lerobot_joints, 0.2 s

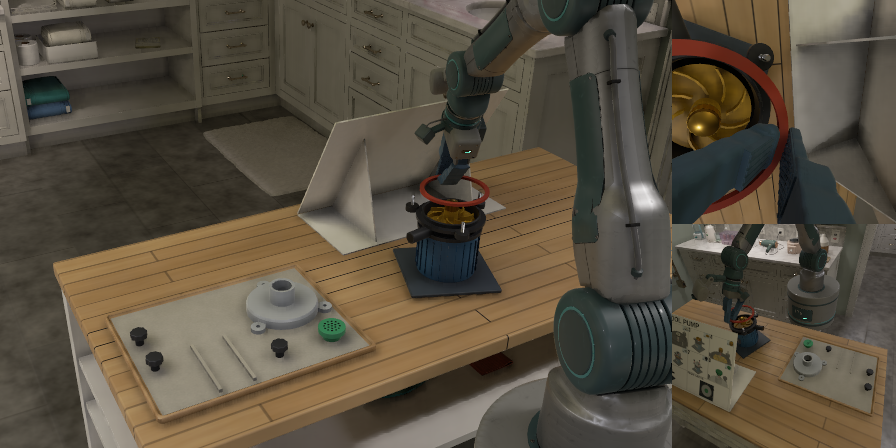R joints 11 23 106 -3 29 97, 628 -126 178, 37 -10 -92, 89 -25 39, 7. Torso joints 185. Camera -510 625 805, 80 -37 -48, -41 -91 2
{"j1.pos": 11.3, "j2.pos": 22.7, "j3.pos": 105.6, "j4.pos": -3.0, "j5.pos": 28.7, "j6.pos": 97.0, "grip.pos": 7, "t1.pos": 184.8}

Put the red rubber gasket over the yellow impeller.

{"j1.pos": 11.1, "j2.pos": 23.1, "j3.pos": 106.2, "j4.pos": -3.5, "j5.pos": 27.7, "j6.pos": 97.6, "grip.pos": 0, "t1.pos": 184.9}
